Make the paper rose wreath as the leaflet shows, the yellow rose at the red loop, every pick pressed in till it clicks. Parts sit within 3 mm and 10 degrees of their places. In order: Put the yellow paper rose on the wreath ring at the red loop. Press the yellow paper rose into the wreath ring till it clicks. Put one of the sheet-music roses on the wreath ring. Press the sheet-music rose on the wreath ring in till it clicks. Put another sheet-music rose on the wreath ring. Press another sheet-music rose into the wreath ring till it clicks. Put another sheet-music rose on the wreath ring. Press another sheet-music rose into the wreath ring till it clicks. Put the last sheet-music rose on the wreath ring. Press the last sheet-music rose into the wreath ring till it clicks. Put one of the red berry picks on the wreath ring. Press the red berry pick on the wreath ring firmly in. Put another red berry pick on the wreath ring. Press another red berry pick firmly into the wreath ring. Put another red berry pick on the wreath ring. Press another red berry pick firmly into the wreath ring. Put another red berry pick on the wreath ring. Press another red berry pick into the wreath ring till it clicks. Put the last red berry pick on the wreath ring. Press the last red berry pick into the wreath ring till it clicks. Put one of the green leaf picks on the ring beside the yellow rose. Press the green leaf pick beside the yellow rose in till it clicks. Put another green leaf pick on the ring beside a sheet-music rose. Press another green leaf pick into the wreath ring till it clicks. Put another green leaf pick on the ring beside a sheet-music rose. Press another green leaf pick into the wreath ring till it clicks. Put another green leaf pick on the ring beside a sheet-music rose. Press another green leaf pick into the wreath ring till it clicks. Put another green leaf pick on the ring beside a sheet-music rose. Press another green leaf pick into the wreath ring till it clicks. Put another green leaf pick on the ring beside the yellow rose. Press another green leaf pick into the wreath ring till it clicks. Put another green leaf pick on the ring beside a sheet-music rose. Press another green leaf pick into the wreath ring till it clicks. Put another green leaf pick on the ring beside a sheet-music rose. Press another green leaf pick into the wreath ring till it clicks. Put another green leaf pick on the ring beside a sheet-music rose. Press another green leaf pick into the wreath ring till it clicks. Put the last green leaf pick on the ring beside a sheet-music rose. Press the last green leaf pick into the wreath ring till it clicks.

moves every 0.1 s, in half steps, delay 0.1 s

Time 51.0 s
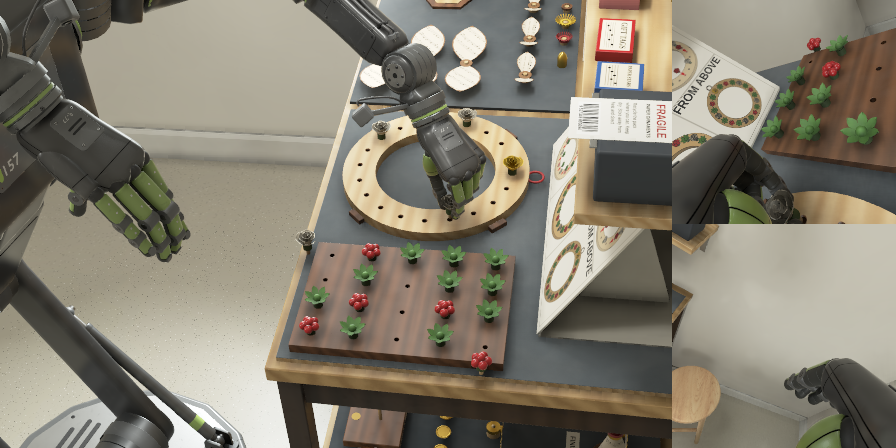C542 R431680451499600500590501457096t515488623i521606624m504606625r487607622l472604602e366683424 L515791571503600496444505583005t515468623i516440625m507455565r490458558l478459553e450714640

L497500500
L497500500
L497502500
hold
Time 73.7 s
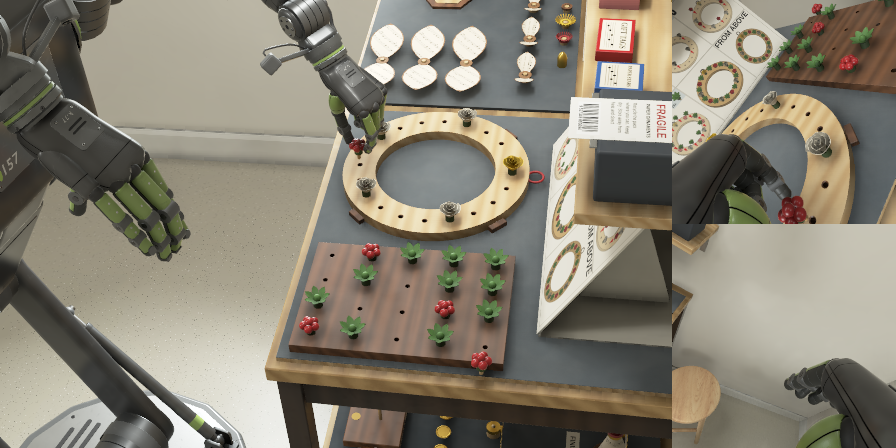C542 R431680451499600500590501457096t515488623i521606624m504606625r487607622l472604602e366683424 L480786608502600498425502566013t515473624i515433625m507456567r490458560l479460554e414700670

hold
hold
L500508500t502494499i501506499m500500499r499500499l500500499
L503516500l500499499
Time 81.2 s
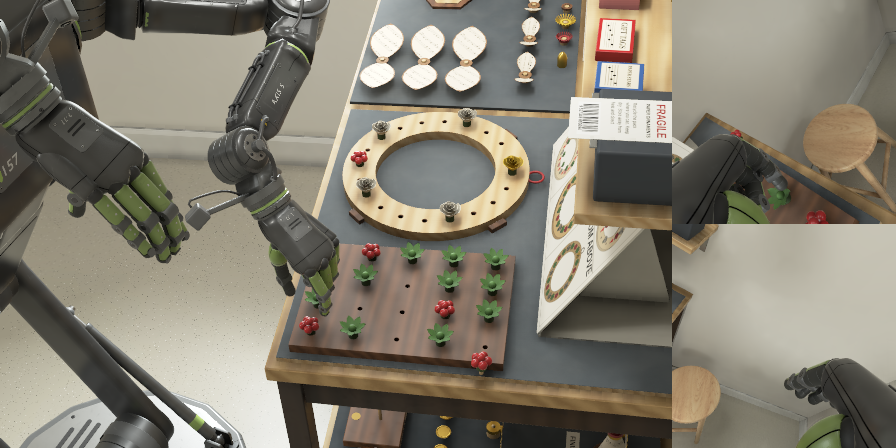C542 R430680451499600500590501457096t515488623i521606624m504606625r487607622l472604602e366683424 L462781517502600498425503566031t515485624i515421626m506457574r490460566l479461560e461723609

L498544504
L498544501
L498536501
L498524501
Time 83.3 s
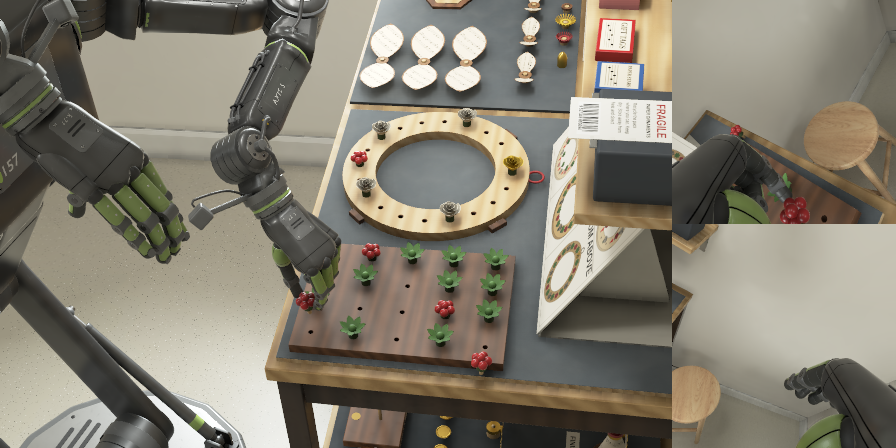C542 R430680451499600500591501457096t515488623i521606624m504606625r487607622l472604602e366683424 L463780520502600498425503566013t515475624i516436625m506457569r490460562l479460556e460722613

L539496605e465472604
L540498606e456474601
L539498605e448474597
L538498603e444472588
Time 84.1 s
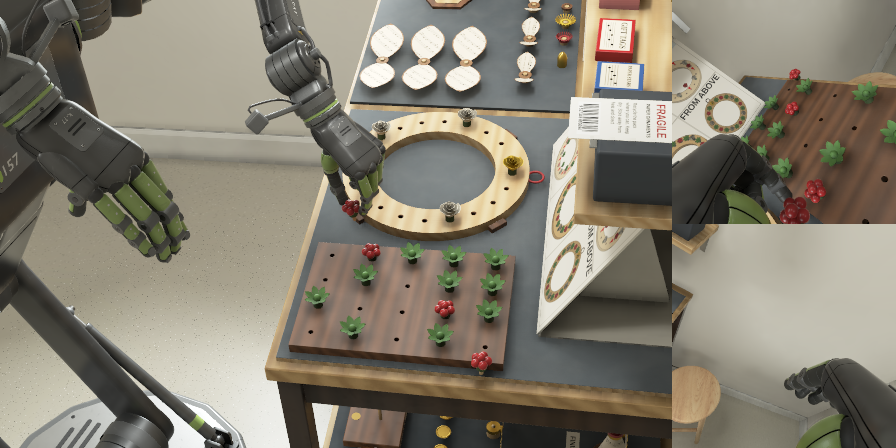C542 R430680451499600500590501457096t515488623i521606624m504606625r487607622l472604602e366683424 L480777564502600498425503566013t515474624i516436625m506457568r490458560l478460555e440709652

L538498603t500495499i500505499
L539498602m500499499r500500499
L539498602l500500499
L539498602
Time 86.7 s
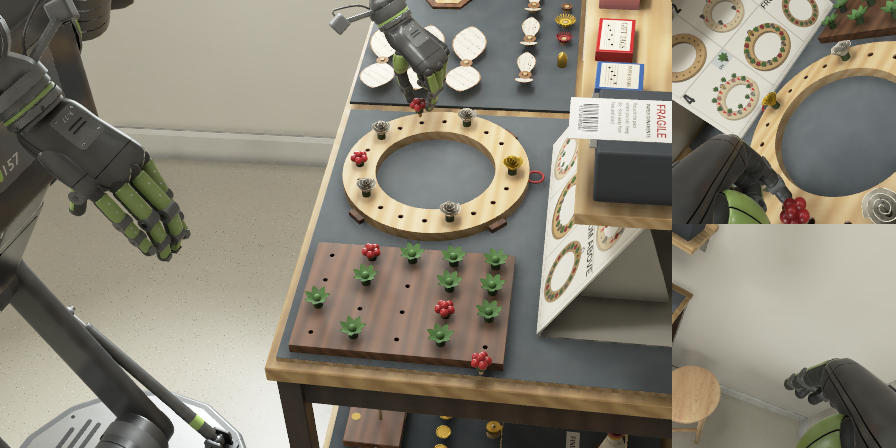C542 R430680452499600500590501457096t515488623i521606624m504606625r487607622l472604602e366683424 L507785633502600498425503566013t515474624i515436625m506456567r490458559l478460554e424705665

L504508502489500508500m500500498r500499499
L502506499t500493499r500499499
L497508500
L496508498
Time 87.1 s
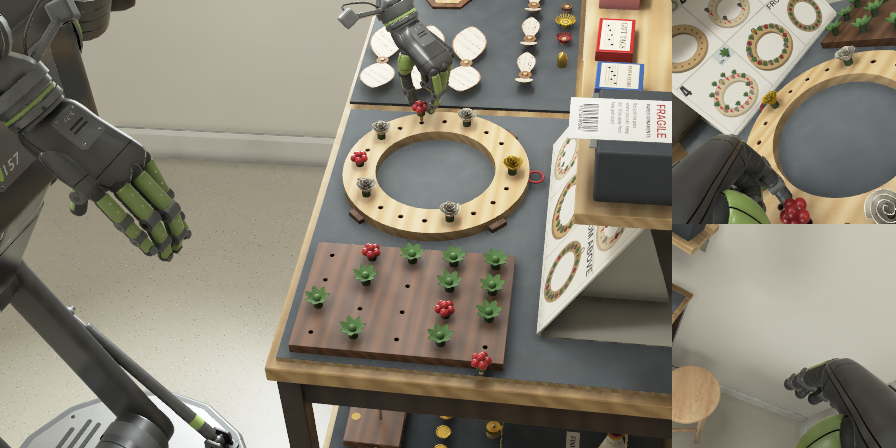C542 R431680452499600500590501457096t515488623i521606624m504606625r487607622l472604602e366683424 L508788634497599491424504565013t515474624i515437625m506456565r490458558l479459553e427706663

L496504498
L497502500
L498502501
L499502498
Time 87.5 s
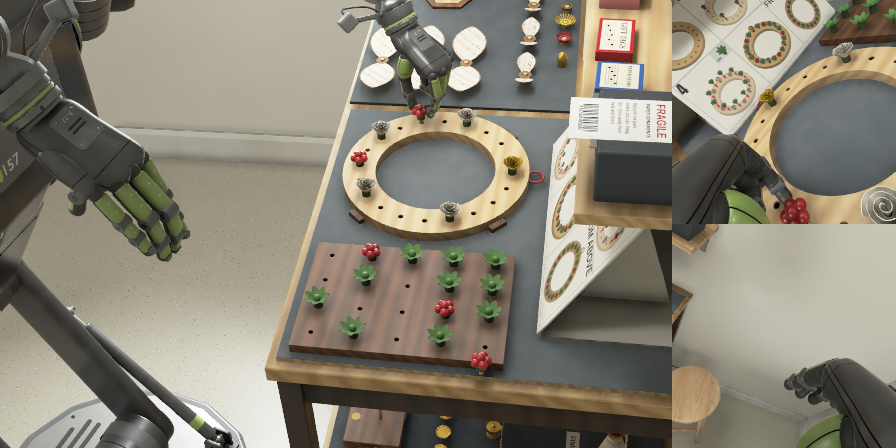C542 R430680451499600500590501457096t515488623i521606624m504606625r487607622l472604602e366683424 L508789633497600491424504565013t514474624i515437625m506456565r490458558l478459553e427707663

L499506498
L497510500
L497508500
hold
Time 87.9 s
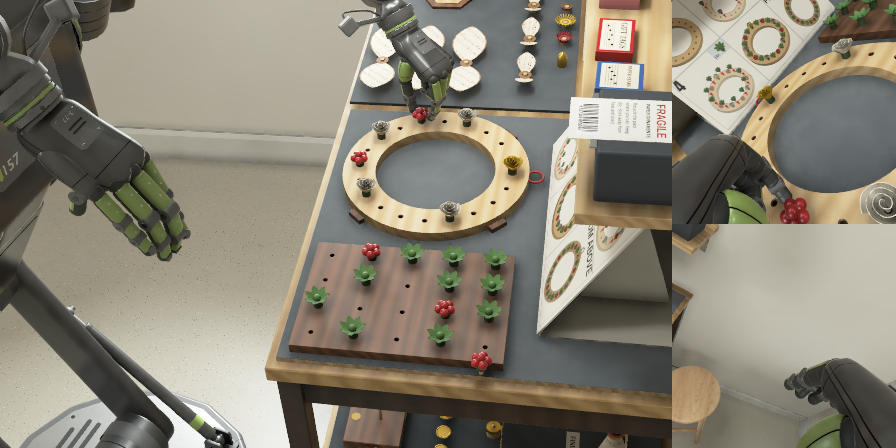C542 R431680452499600500590501457096t515488623i521606624m504606625r487607622l472604602e366683424 L508791634497600491424504565013t514474624i515437625m506456565r490458558l478459553e428707662

hold
Lt501495499i501505499
Lt500499500i500502500
Lt500501500i500499500
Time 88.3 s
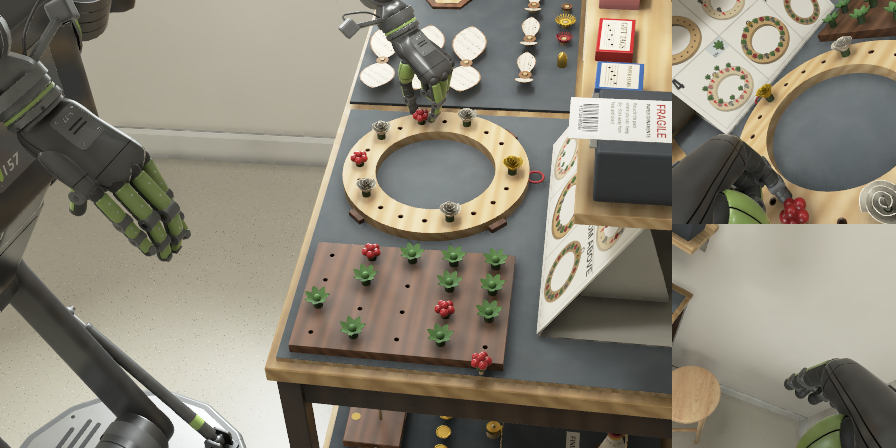C542 R431680452499600500590501457096t515488623i521606624m504606625r487607622l472604602e366683424 L508792634497600491424503565013t514474624i515436625m506456565r490458558l479459553e428708662

Lt500504500i500497500
Lt500506500i500495500
Lt501512500i500486500m500501503r500502503l500502502
Lt501508500i500489500m500502504r500501505l500501504
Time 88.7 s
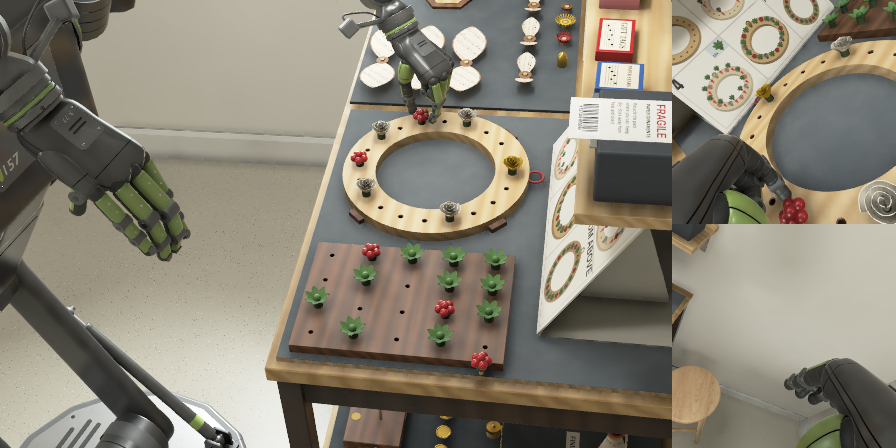C542 R431680452499600500590501457096t515488623i521606624m504606625r487607622l472604602e366683424 L508792634497600491424503565018t514477624i515433625m506456565r490458558l479459553e428708662

Lt501504500m500501507r500500504l500501503
Lm500500506r500500504
Lm500499505l500500502
L497494500
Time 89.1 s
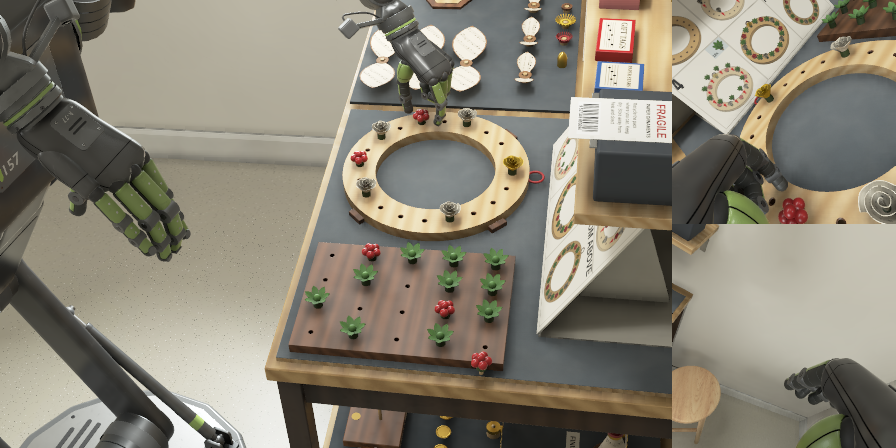C542 R431680452499600500590501457096t515488623i521606624m504606625r487607622l472604602e366683424 L508792634497600491424504565030t515485624i515422625m506457571r490458562l478460556e428708662

L495488496505500497500r500500502
L491478494508500494500l500500502
L491470497510500493500r500501501
L490468502509500492500r500501501l501500501
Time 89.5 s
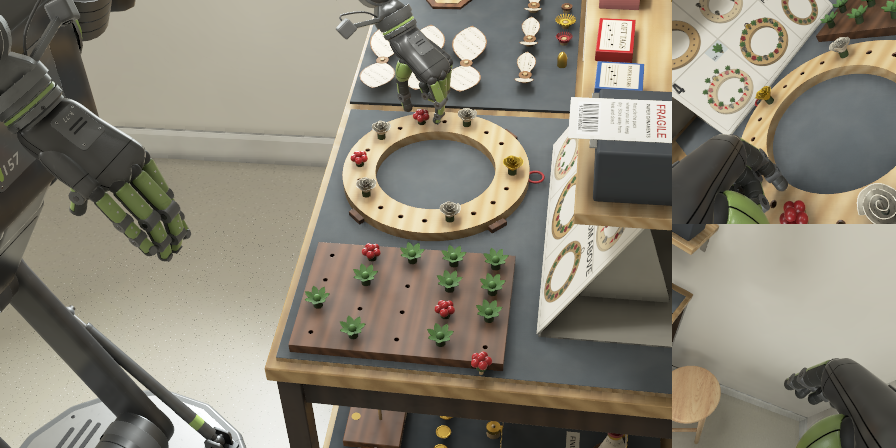C542 R431680452499600500590501457096t515488623i521606624m504606625r487607622l472604602e366683424 L507789633499600495424503565030t515484624i515422625m506456574r490459565l478460559e425706664

L477478516l501501501
L463492528502500499500
L468502524
L484506511
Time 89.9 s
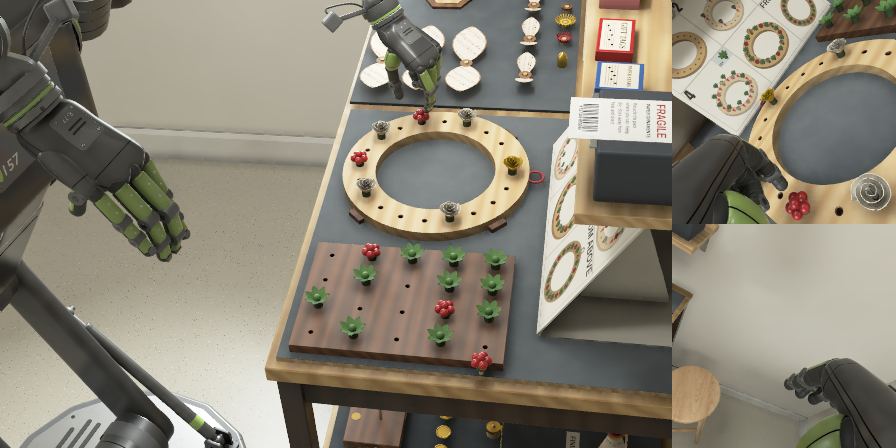C542 R430680451499600500590501457096t515488623i521606624m504606625r487607622l472604602e366683424 L503786637502600498424503565030t515484624i515422625m506456574r490460566l479461560e420703667

L495508503
L497510500
L497510500i500499500
hold
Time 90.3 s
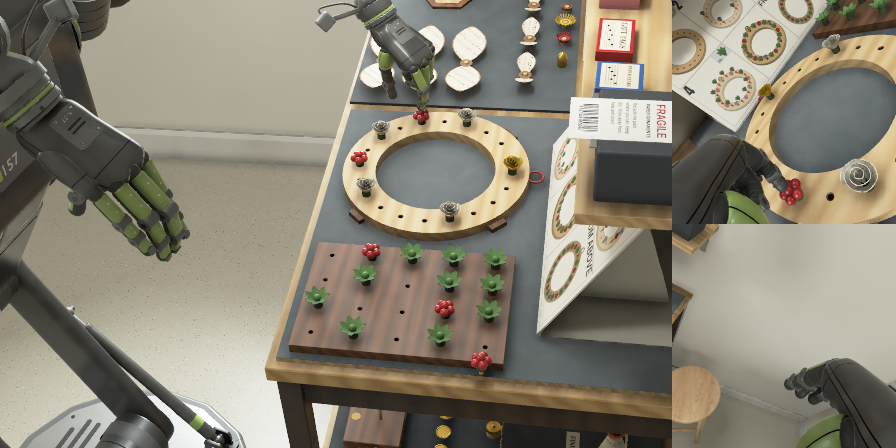C542 R430680451499600500590501457096t515488623i521606624m504606625r487607622l472604602e366683424 L501787638503600497424504565029t515484624i515423625m506456574r490460566l479461560e419703667

Li499497501
hold
L496504501
L498486497i500496501
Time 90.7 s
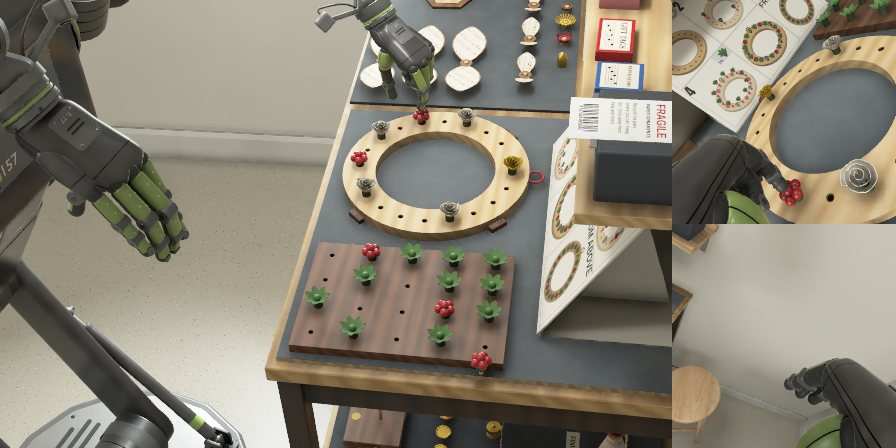C542 R430680451499600500590500457096t515488623i521606624m504606625r487607622l472604602e366683424 L501787638503600497425504565029t515484624i515423625m506456574r490460566l479461560e419703667

L500468486
L503460452i501500500
L502468418
L504482400i500502499
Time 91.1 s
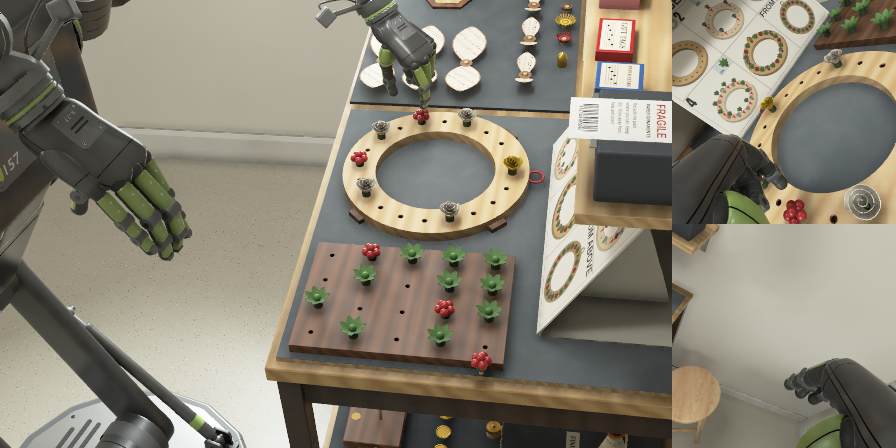C542 R431680452499600500590501457096t515488623i521606624m504606625r487607622l472604602e366683424 L502782631502600498425503566031t515484624i515421626m506456574r490460566l479461560e418702668

L506492396
L506496396
L505498399
L505498399
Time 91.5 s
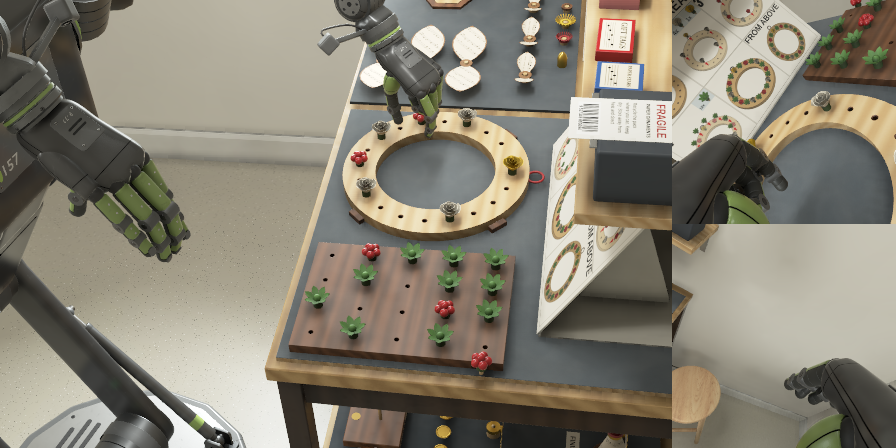C542 R431680451499600500590501457096t515488623i521606624m504606625r487607622l472604602e366683424 L503780609502600498425503566030t515484624i515422625m506456574r490460566l479461560e425705664

L504496397
L504496397e554516458
L506496396e556516451
L505496399e556516447
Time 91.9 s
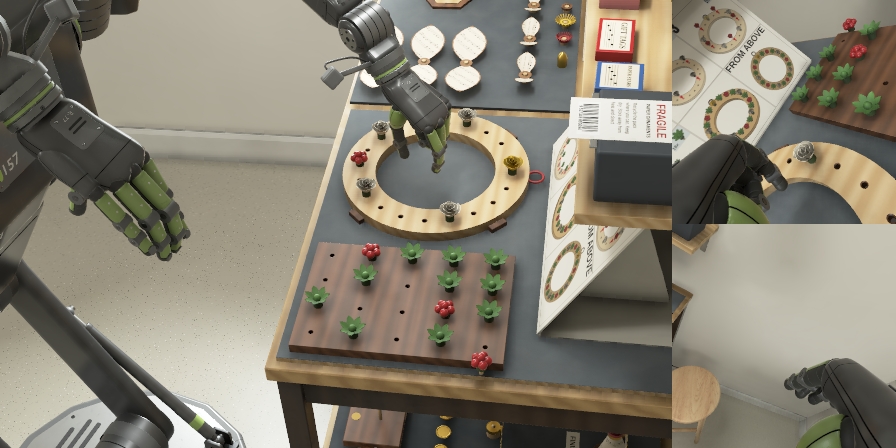C542 R430680452499600500591500457096t515488623i521606624m504606625r487607622l472604602e366683424 L505780586502600498425503566030t515484624i515422625m506456574r490460566l479461560e435709657

L504498397
L505496399
L505496399
L505498399
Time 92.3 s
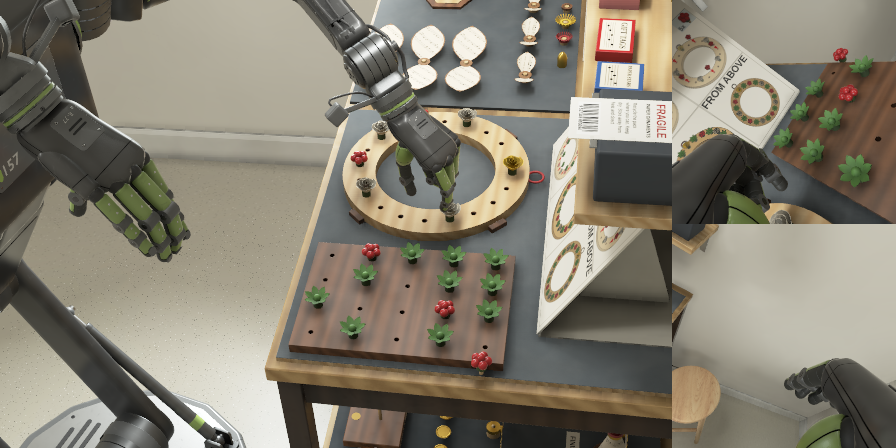C542 R431680451499600500590501457096t515488623i521606624m504606625r487607622l472604602e366683424 L507780564502600498425503566030t515484624i515422625m506456574r490460566l479461560e446713645

L504498397
L505498399e541514418
L505496399e539506412
L505496402
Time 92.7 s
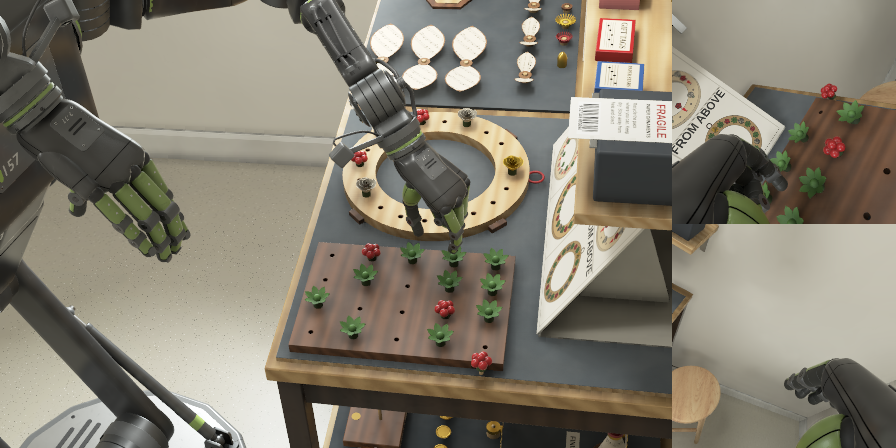C542 R431680451499600500590501457096t515488623i521606624m504606625r487607622l472604602e366683424 L508780541501600498425502566030t515484624i515422625m506456574r490460566l479461560e456717628

L504496407
L503496427
L502496450
L501498477
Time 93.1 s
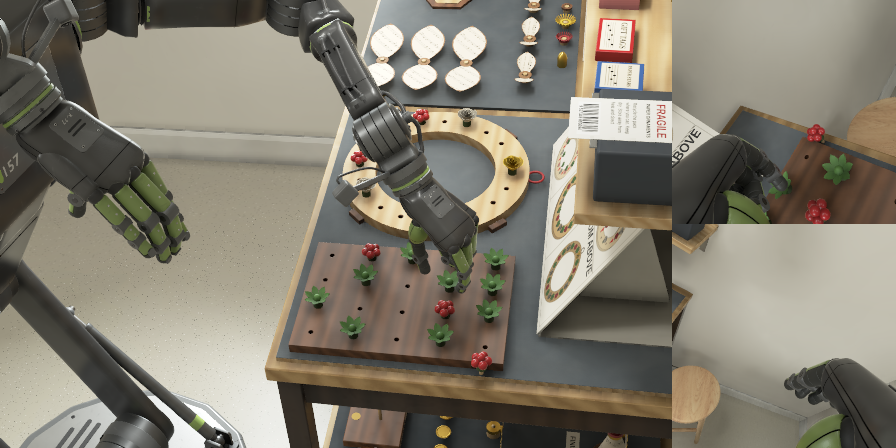C542 R430680451499600500590501457096t515488623i521606624m504606625r487607622l472604602e366683424 L510780522501600498425502566030t515484624i515422625m506456574r490460566l479461560e462719609

hold
hold
L497498502
L498500501
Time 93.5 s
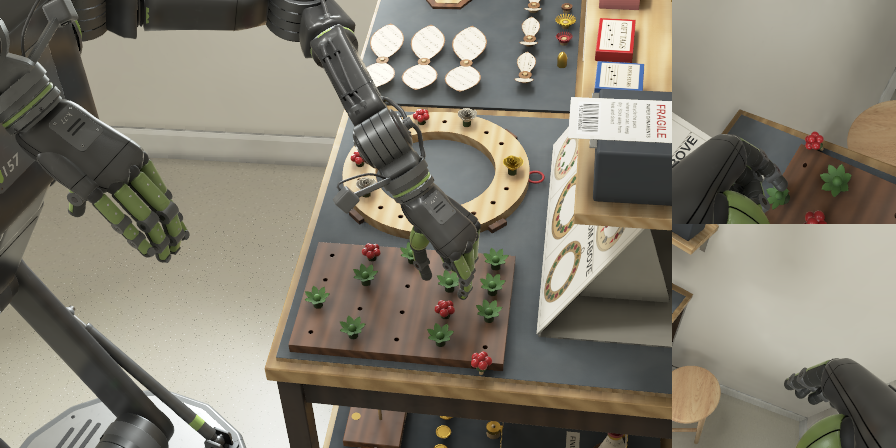C542 R430680451499600500591500457096t515488623i521606624m504606625r487607622l472604602e366683424 L510780521502600498425503566030t515484624i515422625m506456574r490460566l479461560e462719608

L498516501
L500532503
L498542504
L498542501
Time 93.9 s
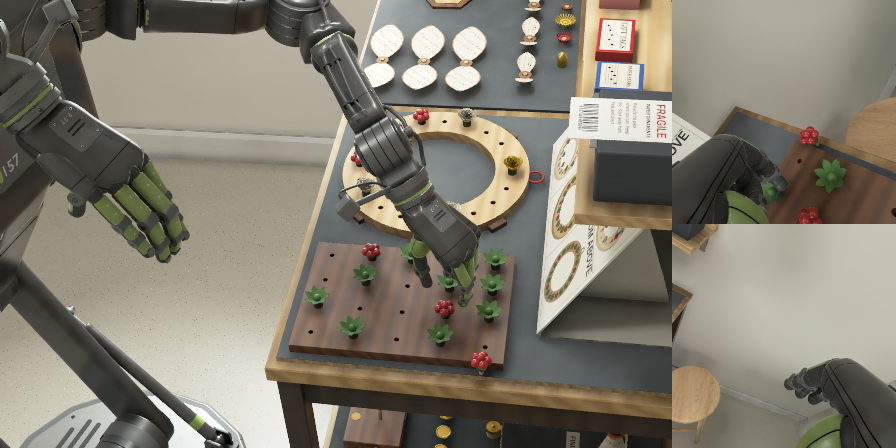C542 R430680451499600500590501457096t515488623i521606624m504606625r487607622l472604602e366683424 L510785521502600498425503566030t515484624i515422625m506456574r490460566l479461560e461721608

L497534500
L498522501
L497512502
hold
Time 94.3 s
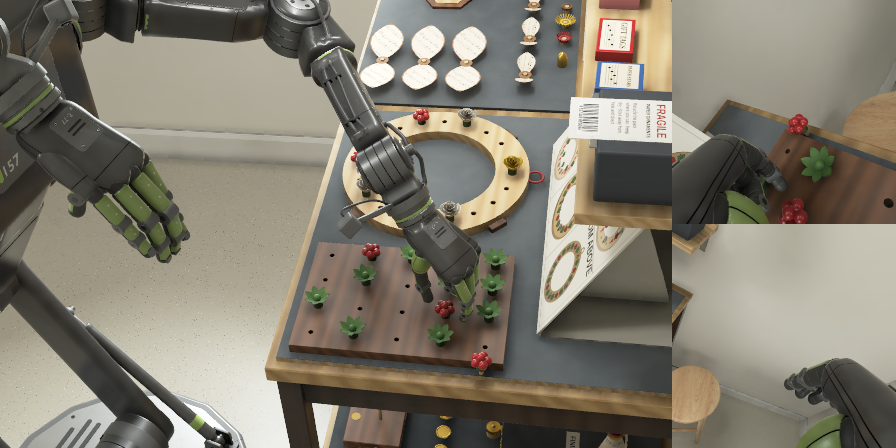C542 R430680451499600500590501457096t515488623i521606624m504606625r487607622l472604602e366683424 L510792521502600498425503566030t515484624i515422625m506456574r490460566l479461560e460725606

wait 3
L500496503
L501496504
hold
hold
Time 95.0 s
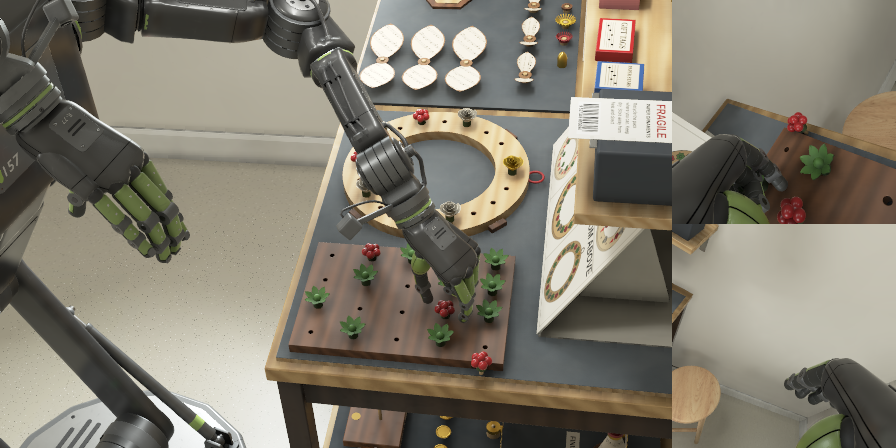C542 R430680451499600500590501457096t515488623i521606624m504606625r487607622l472604602e366683424 L510792522502600498425503566030t515484624i515422625m506456574r490460566l479461560e460725607

hold
Lt500488500i500511500
hold
Lt500489500i500512500
Lt500499500i500502500
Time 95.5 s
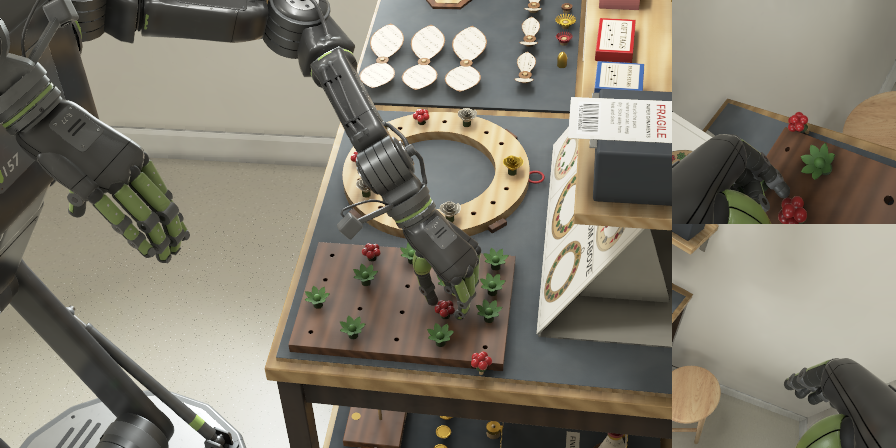C542 R430680451499600500590501457096t515488623i521606624m504606625r487607622l472604602e366683424 L510792522502600498425503566016t515475624i515431625m506456574r490460566l479461560e460725607

Lt501496499i501505499m500500498r500499498l500499498
Lt501496499i501505499m500500497r500500497l501500497
L498488501t500496499i500504499m500500497
L498470501m500500497r500500497l500500497
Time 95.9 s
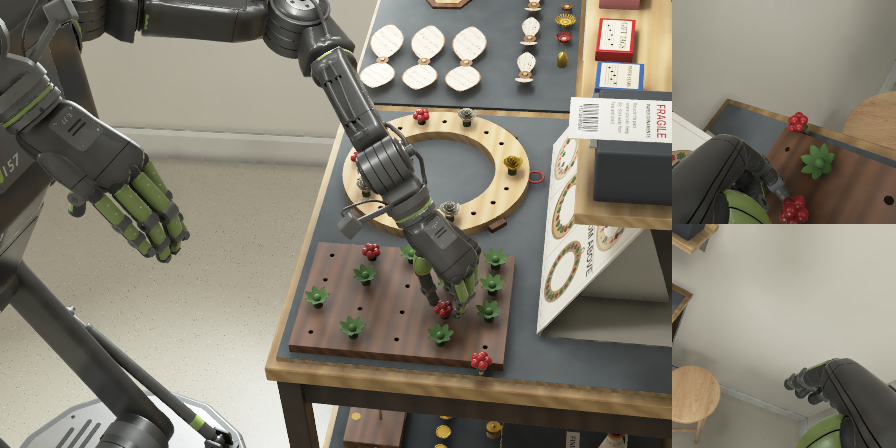C542 R430680451499600500590501457096t515488623i521606624m504606625r487607622l472604602e366683424 L510792522502600498425503566013t515473624i516434625m507456572r490460564l479461558e460725607

L501446509m500500497e508468509
L505424521502500499500
L514428544r500499499l500499499
L528460575
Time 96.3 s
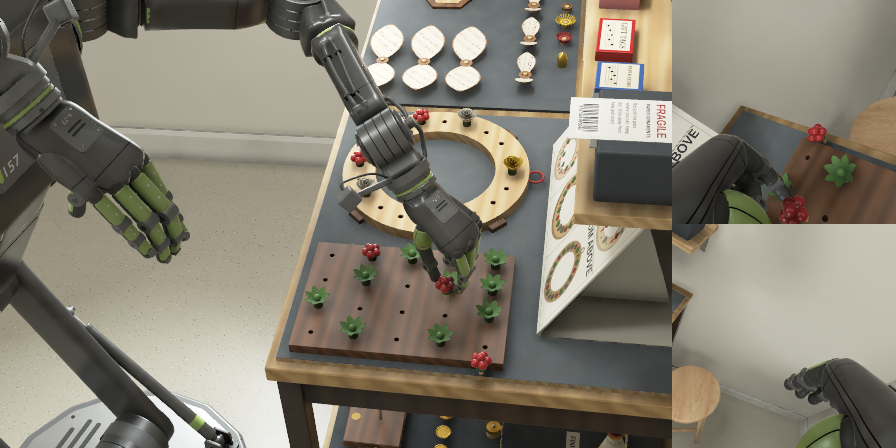C542 R430680451499600500590501457096t515488623i521606624m504606625r487607622l472604602e366683424 L511779525503600498425503566013t515473624i515434625m507456569r490460562l479461555e461719610

L536488597
L539498602t500496499i501504499r499500499
L539498602m500500499
L538498603e481488550
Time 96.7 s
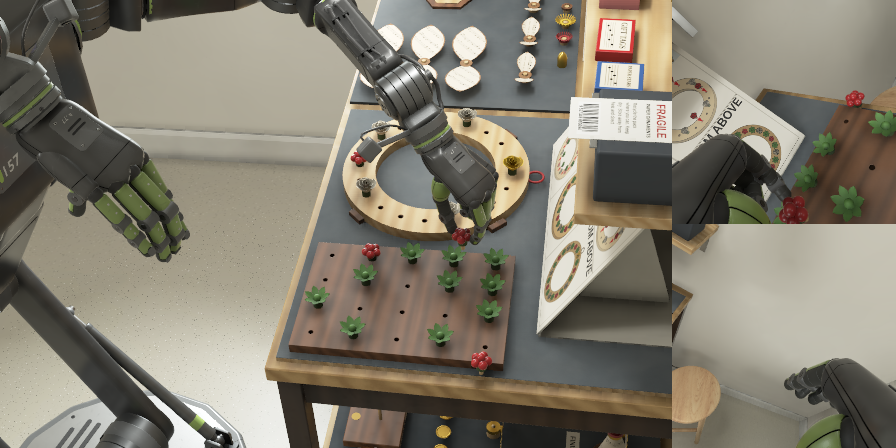C542 R430680451499600500590501457096t515488623i521606624m504606625r487607622l472604602e366683424 L520777548502600498425503566013t515473624i515435625m507456568r490459561l479460555e457716626

L538498603
L538496600
L537504599r500499499l500500499
L536512594t500495499i500504499
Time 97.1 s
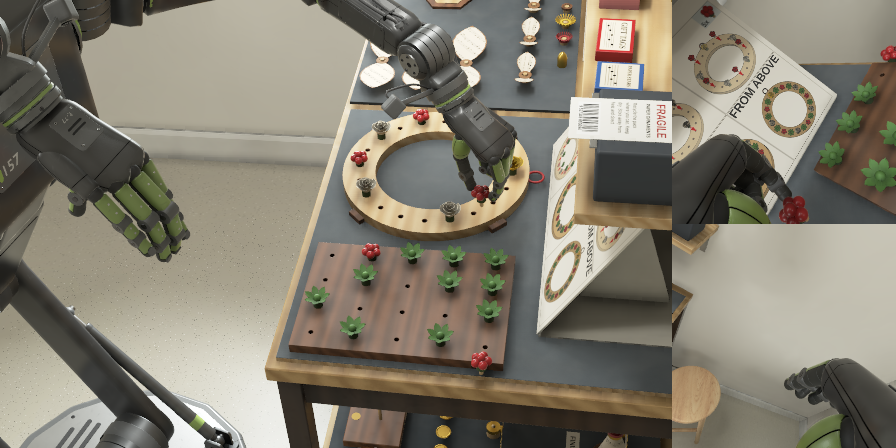C542 R430680451499600500590501457096t515488623i521606624m504606625r487607622l472604602e366683424 L529777570502600498425503566013t515473624i515435625m507456567r490459560l478460555e453714635

L526526572i500505499m500500499
L512540535500500500500t501495499
L501536509
L497516500
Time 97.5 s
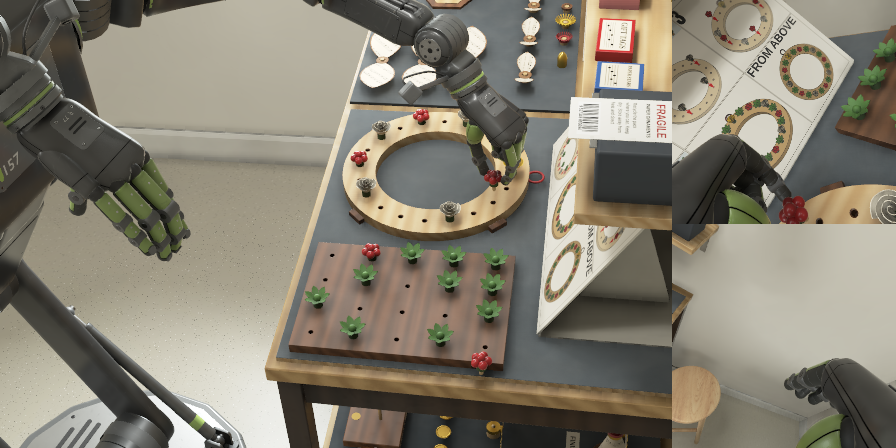C542 R431680452499600500590501457096t515488623i521606624m504606625r487607622l472604602e366683424 L533785580502600498425503566012t515473624i515435625m507456567r490458560l478460554e452718635

L497500500
hold
hold
hold
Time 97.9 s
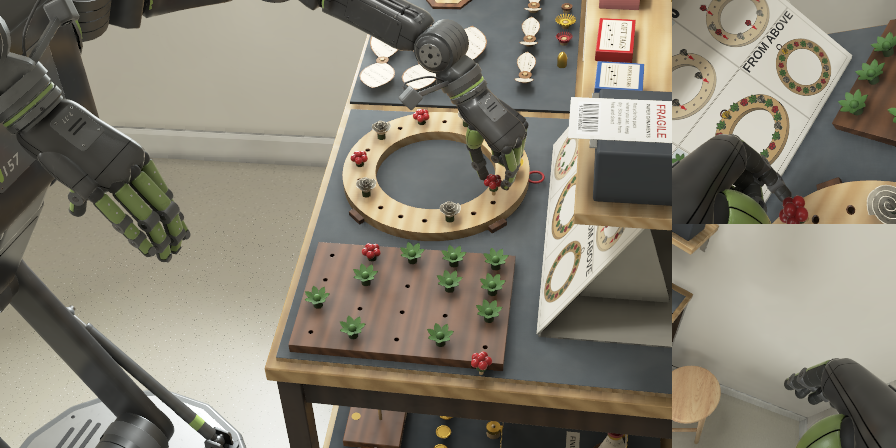C542 R430680451499600500590501457096t515488623i521606624m504606625r487607622l472604602e366683424 L533785580502600498425503566012t515473624i515435625m507456567r490458560l478460554e452718635

hold
L498498497
hold
L496496498
hold
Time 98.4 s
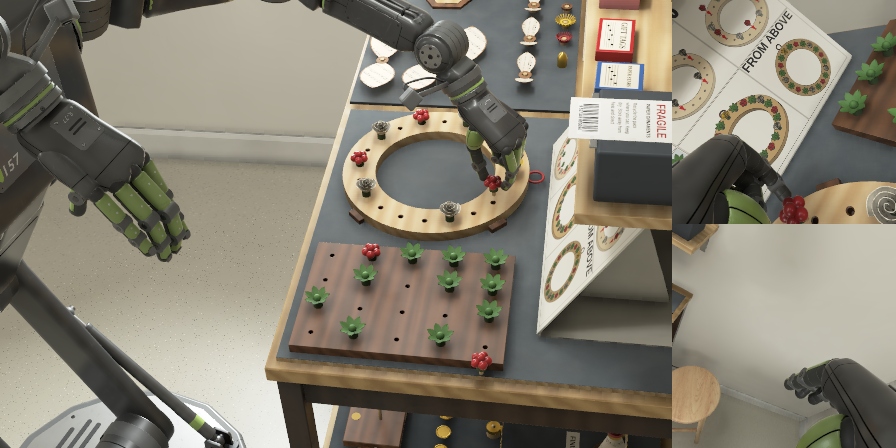C542 R431680451499600500590501457096t515488623i521606624m504606625r487607622l472604602e366683424 L533785580502600498425503566012t515473624i515435625m507456567r490458560l478460554e452718635

hold
L499506498t500494499i501505499r500500499
L499514498i501506499m500499499l501499499
L499516498r500500498
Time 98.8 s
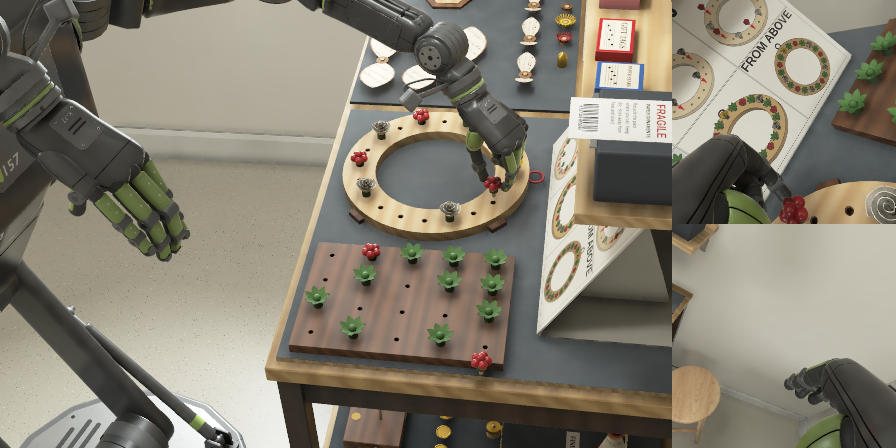C542 R430680451499600500590501457096t515488623i521606624m504606625r487607622l472604602e366683424 L533786580502600498425503566012t515473624i515435625m507456567r490458559l478460554e452719635

L497510500t500494499m500499498
L497506500t500493499i501507499r500499499l500500499
L497504500
L497502500
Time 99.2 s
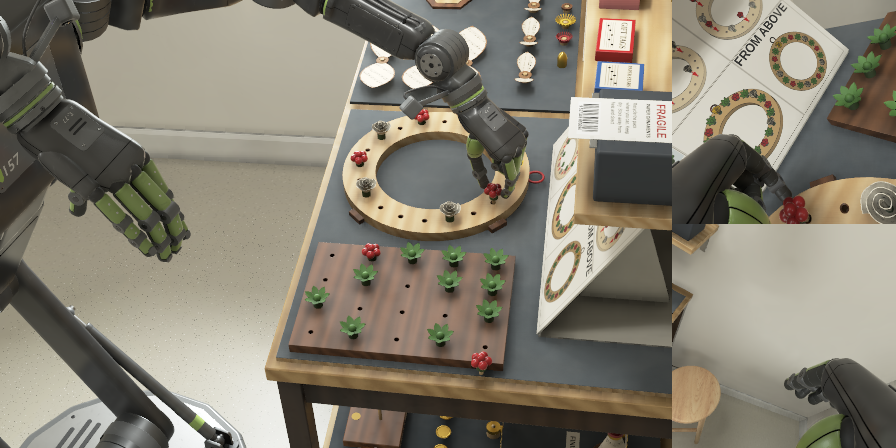C542 R430680451499600500590501457096t515488623i521606624m504606625r487607622l472604602e366683424 L533789580502600498425503566013t515473624i515435626m507455564r490458558l478459552e452720634

L497502500
L497506500
L497510500
L497506500
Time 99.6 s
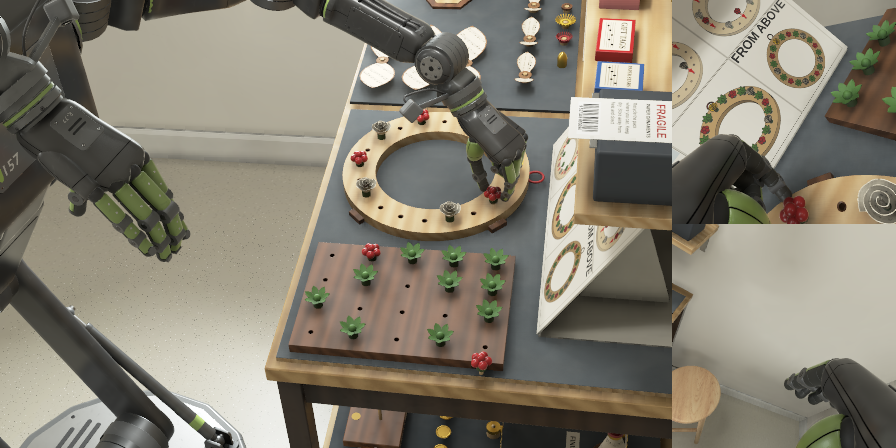C542 R430680451499600500590501457096t515488623i521606624m504606625r487607622l472604602e366683424 L533791580502600498424503565012t515473624i515435626m507455564r490457558l478459552e452721634

hold
L497500500
hold
Lt501495499i501505499
Lt500498500i500502500
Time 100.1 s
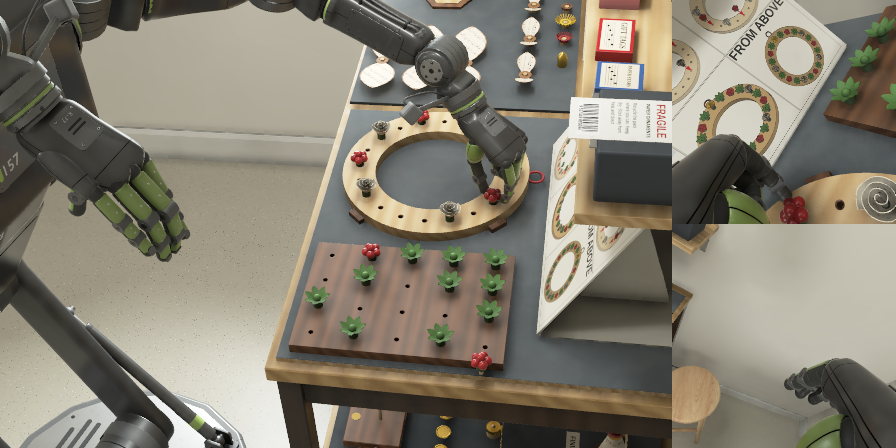C542 R430680451499600500590501457096t515488623i521606624m504606625r487607622l472604602e366683424 L533792580502600498425503566014t515474625i515435626m507455564r490457558l478459552e452721633

Lt500501500i500499500
Lt500503500i500497500
Lt500505500i500495500
Lt500513499i500486499m500500502r500502503l500501503
Lt501509500i500489500m500500506r500502504l500501504
Lr500500504l500501503
Lm499500506r500500504
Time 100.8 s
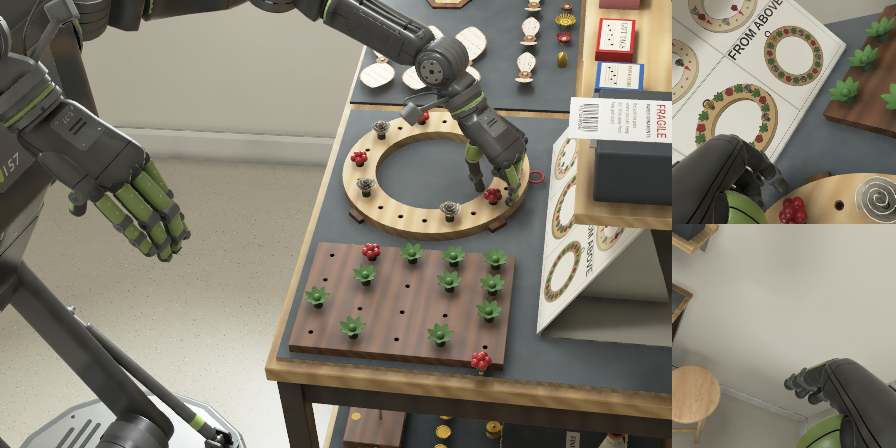C542 R431680451499600500590501457096t515488623i521606624m504606625r487607622l472604602e366683424 L533792580502600498425503566031t515485624i515422626m507455568r490459561l478460555e452722633

Lm499501505l501500502
L497494500i500501500r500500502
L496486498r500500502e504488499
L495478496l500500502
